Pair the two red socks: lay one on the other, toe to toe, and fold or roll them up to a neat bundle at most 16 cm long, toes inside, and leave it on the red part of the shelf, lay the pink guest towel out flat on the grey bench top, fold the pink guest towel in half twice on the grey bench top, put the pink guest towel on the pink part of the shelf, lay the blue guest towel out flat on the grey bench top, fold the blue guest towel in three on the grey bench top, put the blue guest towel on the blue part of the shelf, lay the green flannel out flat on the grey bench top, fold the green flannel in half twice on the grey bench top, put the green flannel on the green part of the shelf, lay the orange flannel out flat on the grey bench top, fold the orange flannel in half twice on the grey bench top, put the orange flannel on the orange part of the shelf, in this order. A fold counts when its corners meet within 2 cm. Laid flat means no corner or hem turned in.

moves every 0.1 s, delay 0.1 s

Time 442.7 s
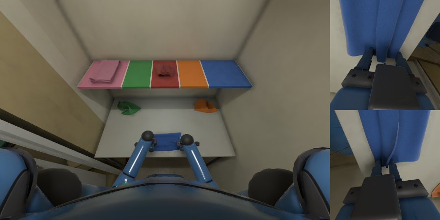C554 R530716322499598517490482598018e556656236 L472719321499600507510507401066e443656243 E500554

R499499504497500499492
R500500504
R500500504500500500495
R499499503500500500495
R499499502
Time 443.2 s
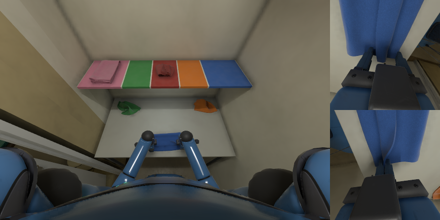C554 R529715323499599514490486599006e554656240 L472719321499600507510507401066e443656243 E500554

hold
hold
hold
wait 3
R501497499503500501500
R501494497506500501500
